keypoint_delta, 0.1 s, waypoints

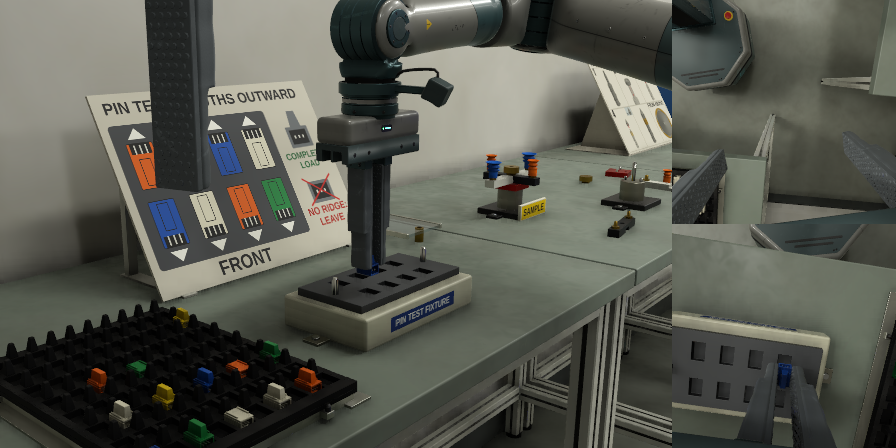R 38 260 882, 0 100 0, -66 0 -75, 14. L -101 59 285, 0 100 0, -46 0 -89, 128. Base. Camera 344, 0 24 97, 100 0 0

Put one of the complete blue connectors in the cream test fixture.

R503510500496500495503500504 L500500500499500499499501499 B500500500
